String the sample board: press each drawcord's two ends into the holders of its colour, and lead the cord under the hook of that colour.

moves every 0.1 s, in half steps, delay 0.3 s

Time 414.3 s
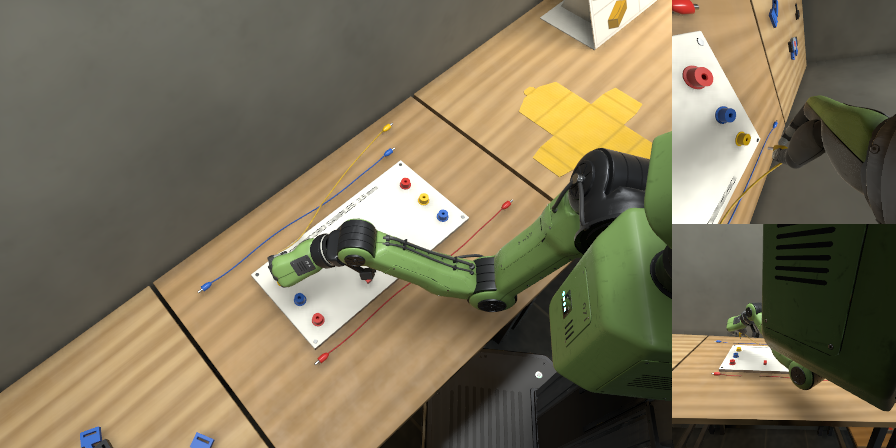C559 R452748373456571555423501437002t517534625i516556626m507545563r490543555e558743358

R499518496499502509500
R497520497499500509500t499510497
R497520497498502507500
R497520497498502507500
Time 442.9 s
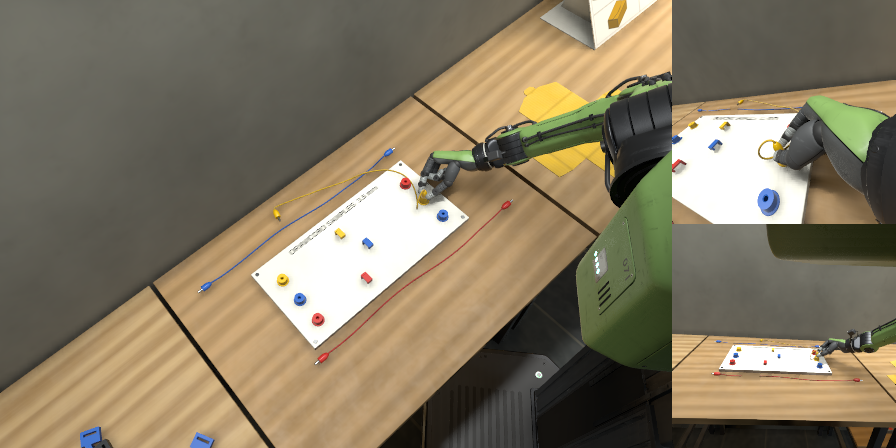C559 R533763430444562445430500571002t516533624i516554625m507545563r490543556e623684415

R500508500t502531487i506472485
R502508499t502531486i506471484
R502508499500502500500
R500508500
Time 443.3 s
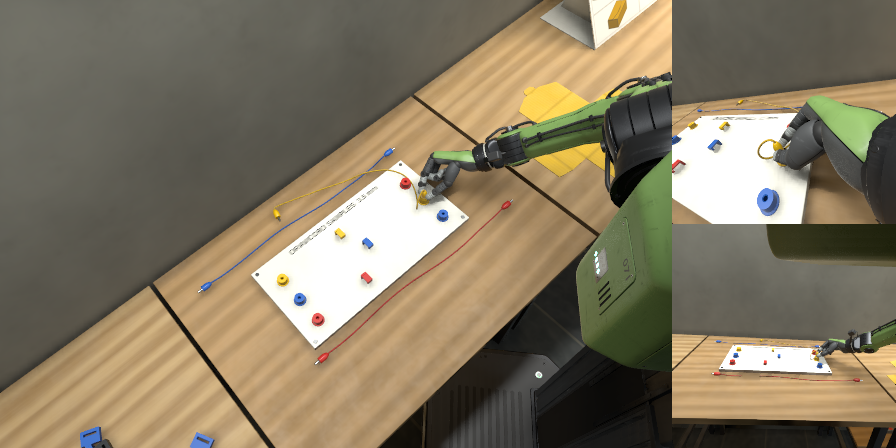C559 R533764430443562445430499572002t516533624i517554625m507545563r490543556e623685414

R500508500502502499500
R502508499
R502510499501502497500
Rt501531487
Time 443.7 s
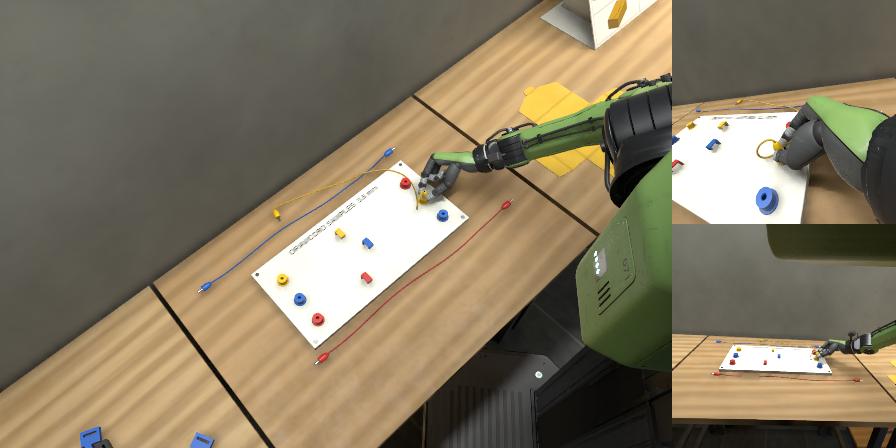C559 R533765430443561445431499572002t516533624i517554625m507545563r490543556e623685414

Rt503531487
R500508500
hold
Rt502529488i505474486
R502506499t501525491i504477489
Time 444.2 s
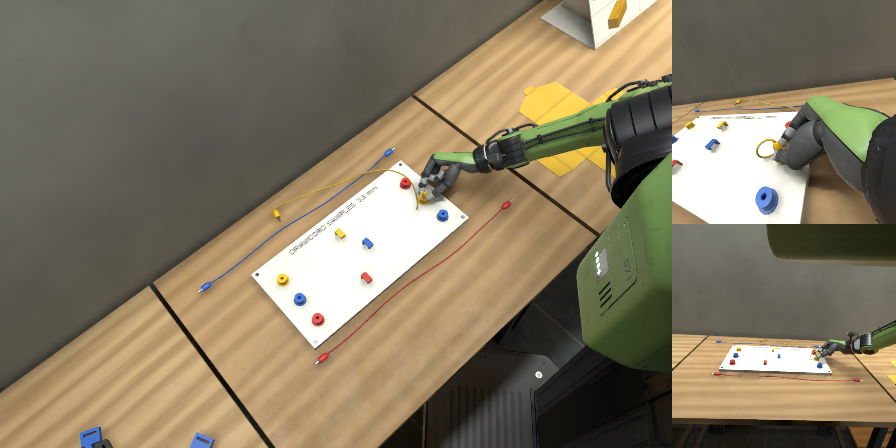C559 R533765430443562446431499572002t517533624i517554625m507545563r490543556e623685414

R500504500t501523492i504480491
R499502498500500500500t500521493i503481492
R501500497t500520494i503483493
R501500497502500499500t501519494i503484493
R499498498502498499500t501517494
Ri503484493
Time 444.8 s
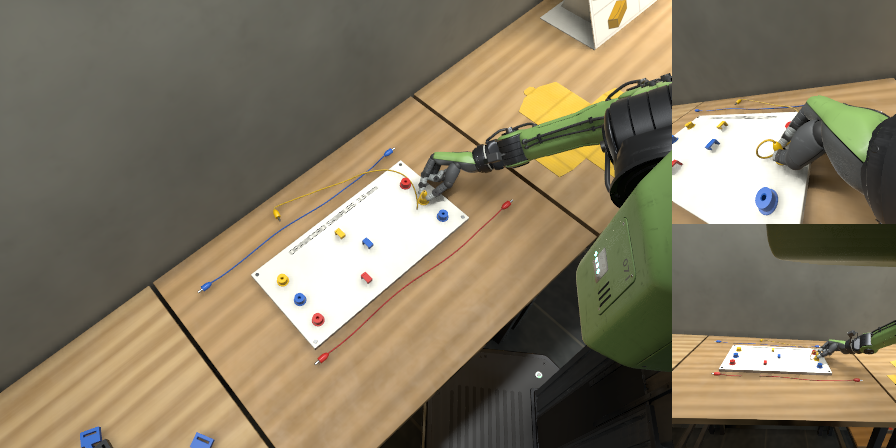C559 R533765430443561445431500572002t516532624i517554625m507545563r490543556e623685414

R500500500500500500500i503485494
Rt501512496i502490496
Rt501508498i501494498
Rt500506499i500495499
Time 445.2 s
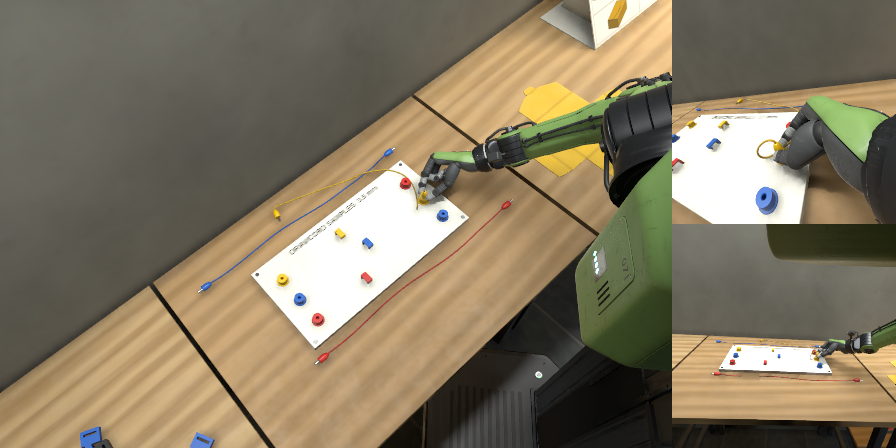C559 R533764430444562445430499571003t515532624i516555625m507545563r490543556e623685414

Rt500502500i500498500
Rt500499500i501500500
Rt500498499i500501499
R501502497t500497499i500503499
Rt500496500i499504500
Rt500492500i499514500m500499505r500498504
R500498500t500496500i499511500m500499504r500497506
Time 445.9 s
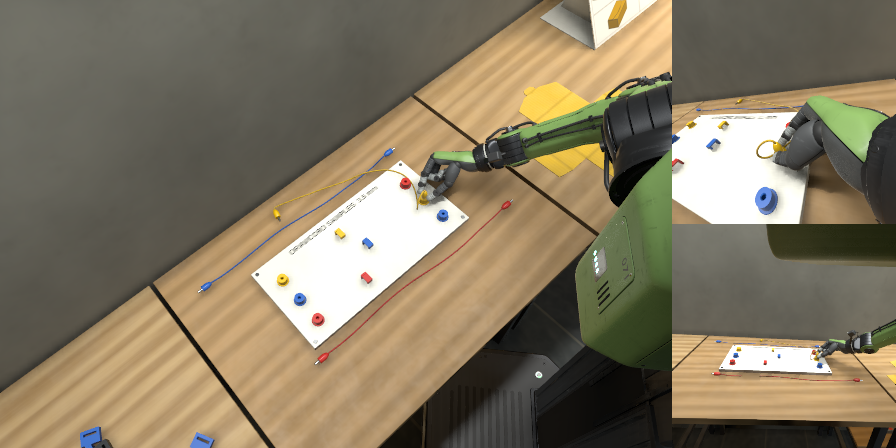C559 R533764430444562445430499571006t515530624i517557626m507545563r490543556e623685414

Rm500499508r500497507
Rm500500506r500499505
Rm500500506r500500504
R503496501m500500502
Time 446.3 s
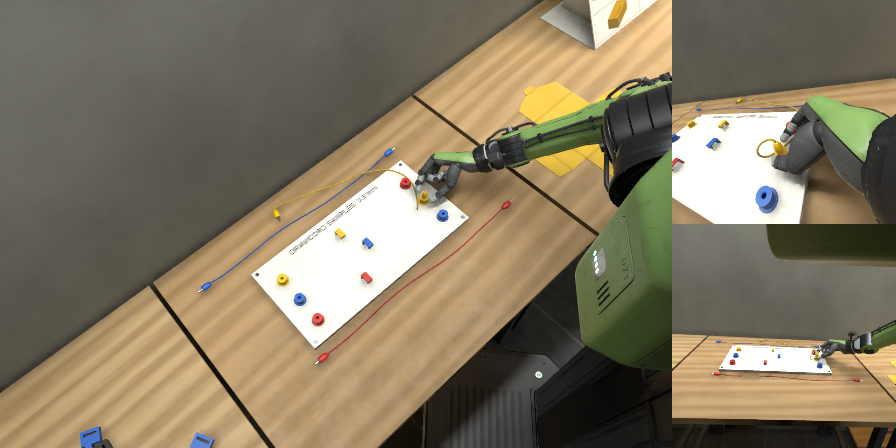C559 R533764430444562445430500571017t515524624i516568625m507544566r490541559e623685414

R503494503500498500500m500500502
R507488508497498499500
R509480512497496497500
R512470515495492498500
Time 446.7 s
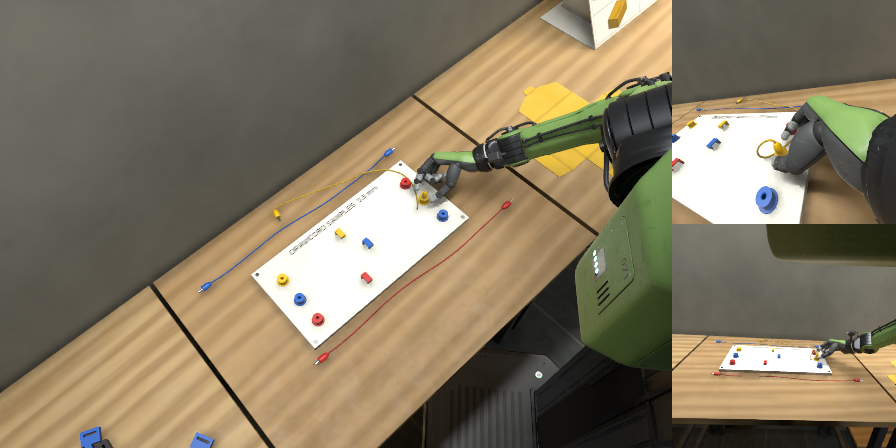C559 R533764430444562445430500571018t515524624i516570625m507543573r490540565e623684415

R515466516493490498500
R512464515491488499500
R511464513490488497500
R508470510491488499500
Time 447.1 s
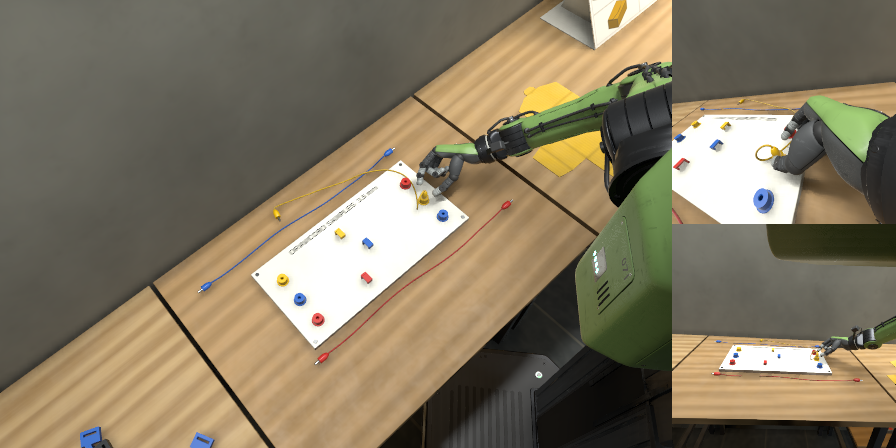C559 R535760432447561441427503568018t515524624i516570625m507543574r490540566e623679419

R504476505494490500500
R501486502496494500500
R500494500
hold
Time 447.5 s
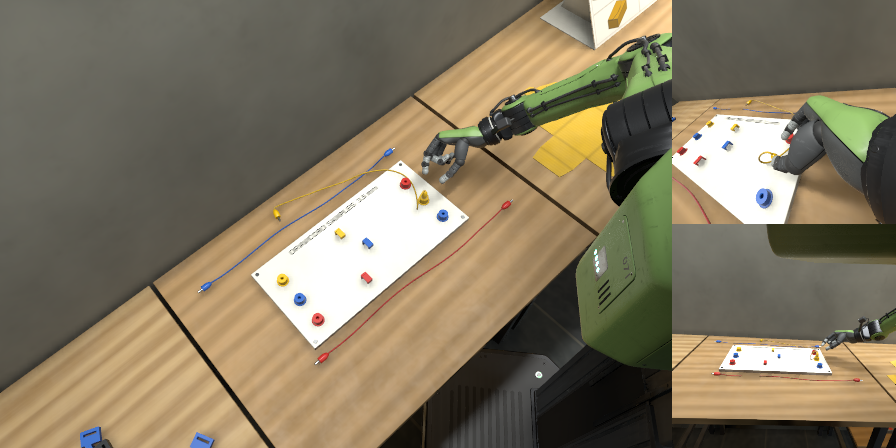C559 R538753435453558433422508561018t515524624i516570625m507543574r490540566e621670426

hold
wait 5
R490496495506494504500
R481490490513488506500
R476488488516486507500
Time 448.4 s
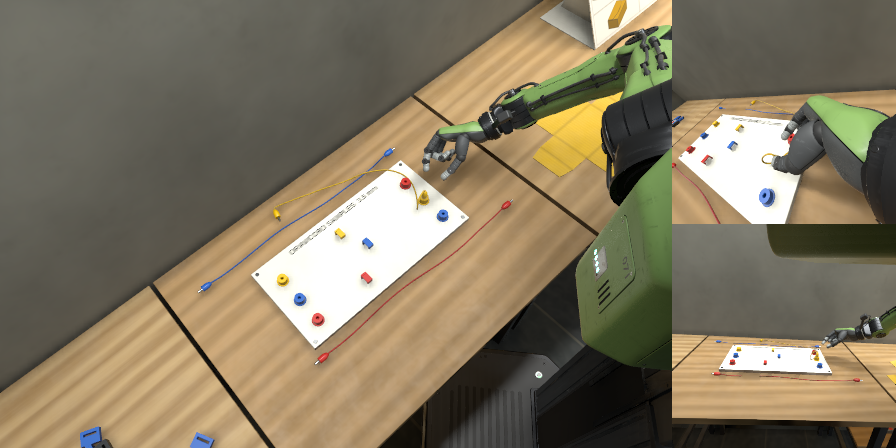C559 R538751435455557431420509559018t515524624i516570625m507543574r490540566e621669427

R474488488517488506500
R472488489520488507500
R472488489520488507500
R470490490521488509500
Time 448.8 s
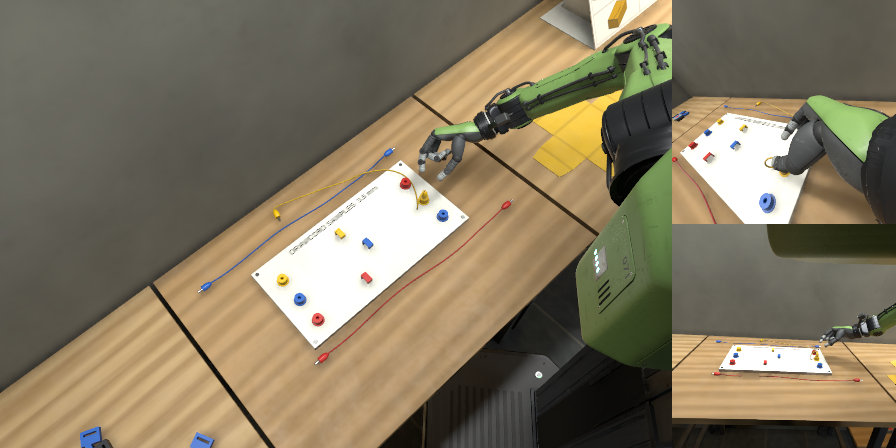C559 R535749433458560433416501554018t515524624i516570625m507543574r490540566e620668428

R469490493523488508500
R469490493525488510500
R466490494525490510500
R466492496527490509500t500505499i500495499m500500499
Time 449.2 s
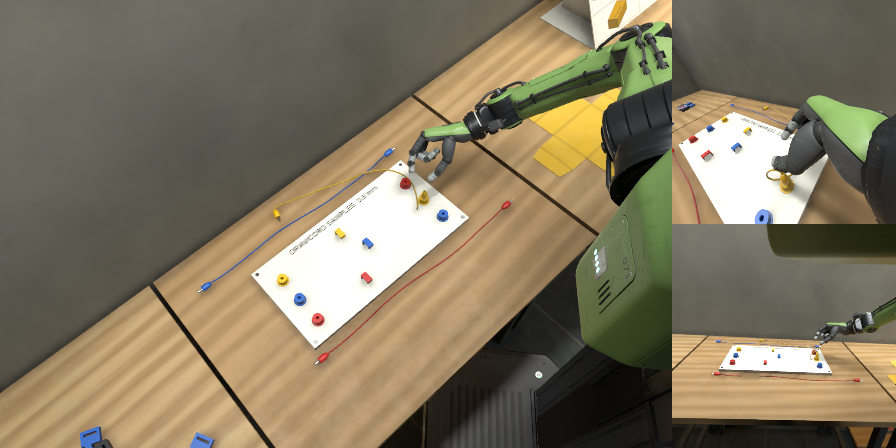C559 R527746431459569440412487545018t515524624i516570625m507543574r490540566e618668429

R465492498530492510500t500499500i499500500m499500500
R463492504530494510500t500504499i500496499
R463492504530494510500t500498501i500502501m500500501
R461494504531494509500
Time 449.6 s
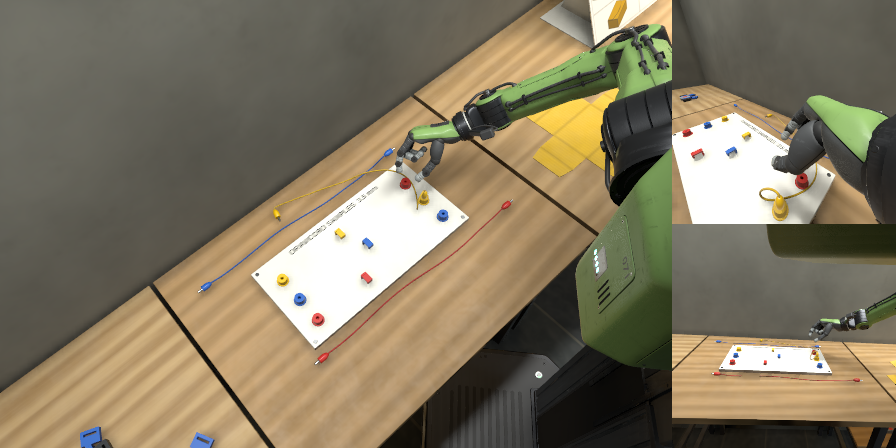C559 R521744430459576450410474535016t515525624i516569625m507543574r490540566e616669429

R460494507534496511500
R459492509536498510500
R459494511535500508500
R458494514535500508500
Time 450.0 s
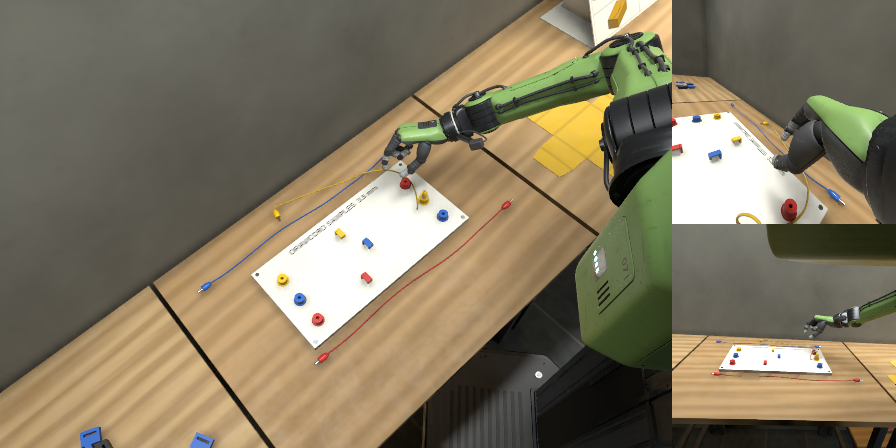C559 R513743431455583467411461523016t515525624i516569626m506543574r490540566e614673428

R457494512536502505500
R456494515536504503500
R454494515536504503500t500501500
R454496515537506501500
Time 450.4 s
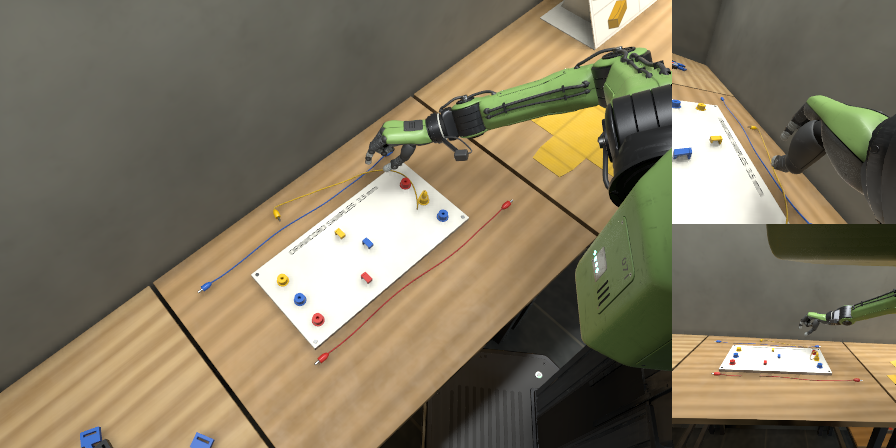C559 R504741434450586489414451510017t515524625i516569626m506543574r490540566e611678425

R454496513536506499500
R452496510533506498500
R453498507533506496500
R453498505531506492500
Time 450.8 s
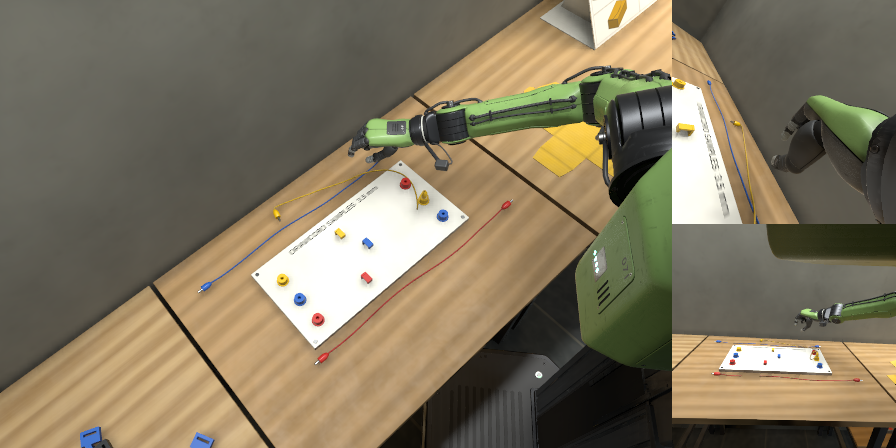C559 R494740438449585514414448499017t515525625i516569626m506543574r490540566e607686421

R453498501531506490500
R451498495528504489500
R450498491525502488500
R449496485524502484500
